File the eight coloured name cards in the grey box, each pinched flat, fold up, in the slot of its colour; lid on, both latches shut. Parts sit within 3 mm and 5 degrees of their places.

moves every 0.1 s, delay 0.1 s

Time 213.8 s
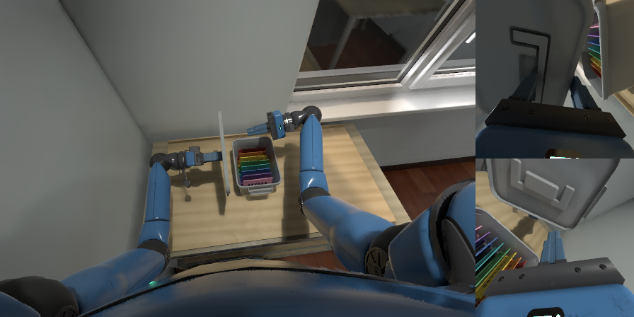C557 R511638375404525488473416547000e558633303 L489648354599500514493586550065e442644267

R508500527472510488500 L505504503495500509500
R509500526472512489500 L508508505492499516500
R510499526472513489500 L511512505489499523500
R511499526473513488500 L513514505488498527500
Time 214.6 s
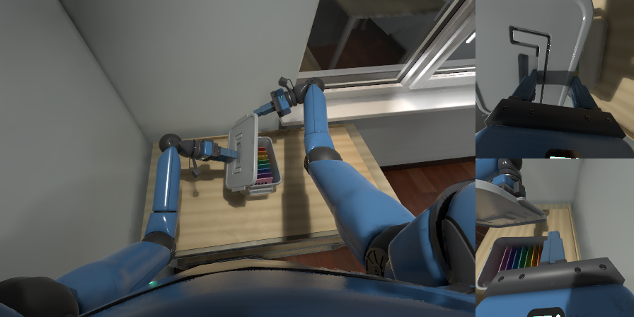C557 R519638399412546490483489598000e561612325 L496657358582555512444578525065e446641273

R502499505495503497500 L509512505489493529500
R501499502498501499500 L509511505491492528500
L509511506492492529500
L508510506493492529500
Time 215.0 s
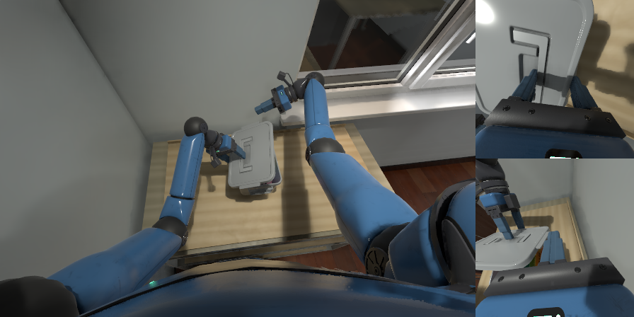C557 R520638401414550490489500599000e561608328 L500663361550587507413549507065e455637282

L507508505494491527500
L506506504496493523500
L505504503497495516500
L503502502498497510500
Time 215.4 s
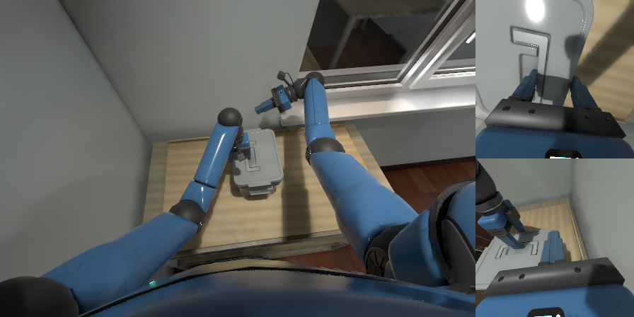C557 R520638402414550490489500599000e561608328 L504667363510599502401510492065e467629291

L501501501499498505500
L500500500500499502500
hold
hold
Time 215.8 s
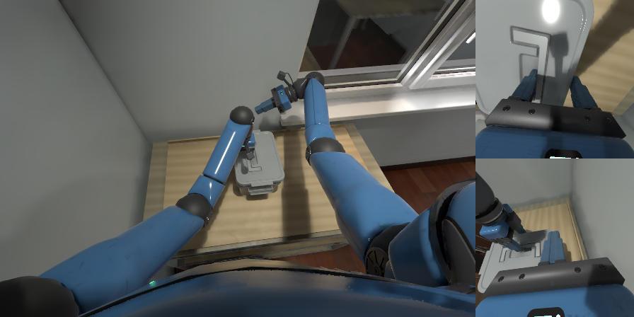C557 R520638402414550490489500599000e561608328 L505668364500600500401500488065e471626293

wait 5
R499499499
hold
hold
hold
